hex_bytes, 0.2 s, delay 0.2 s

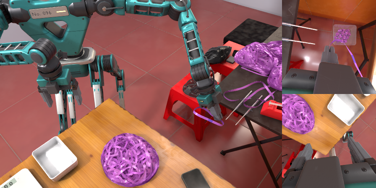R -329 624 632, 0 100 0, -100 0 0, 94. L 226 840 698, 33 88 -33, -70 0 -71, 1. Camera 901, -7 70 71, 99 10 0

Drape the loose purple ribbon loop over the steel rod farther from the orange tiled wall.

80080080080080080000080F7F4809800800800FEA
